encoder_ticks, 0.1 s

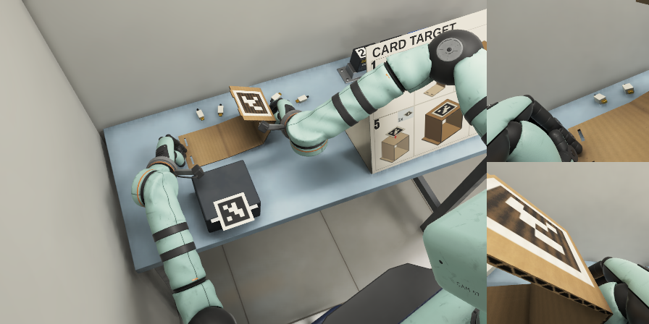R joints 104 37 -114 94 -160 76 -40, 621 -91 25, 42 30 -85, 68 -73 8, 31, tips 13 18 104, 17 61 105, 3 61 105. L joints 46 14 -2 74 57 -65 24, 671 118 12, 16 -50 -85, -96 13 -25, 0, tips 18 -37 67, 15 -40 104, 5 -37 63. Torso joints 217. Base. Camera 149 275 872, 42 -26 -87, -56 -83 -2
3236,2467,752,3115,227,2915,1596,31,13,18,104,17,61,105,3,61,105,2575,2208,2030,2886,2700,1311,2324,0,18,-37,67,15,-40,104,5,-37,63,217,0,0,2048

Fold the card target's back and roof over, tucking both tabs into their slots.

3236,2468,772,3108,247,2909,1601,16,14,32,101,17,51,104,3,56,104,2575,2205,2027,2871,2697,1318,2314,0,18,-37,67,14,-41,105,5,-37,62,217,0,0,2048
